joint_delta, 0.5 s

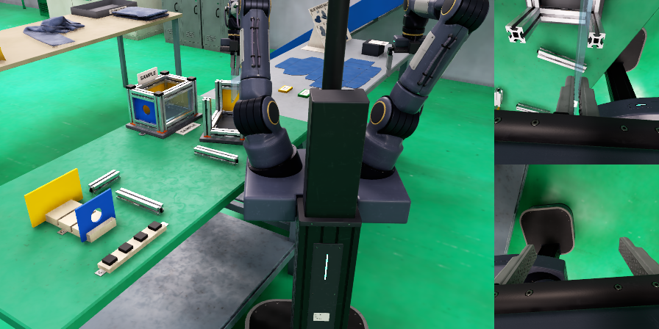R joints -14 -6 -12 106 -22 82 6, 333 -296 351, 0 0 -100, 0 -100 0, 110. L joints -23 39 -42 68 -1 91 -21, 494 289 293, -28 5 -96, -16 -99 0, 6. Torso joints 596. Base. Camera -1280 177 888, 87 3 -49, 4 -100 0

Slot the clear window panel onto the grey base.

R500499500501500501500500 L550635540275553598550494 B500500500
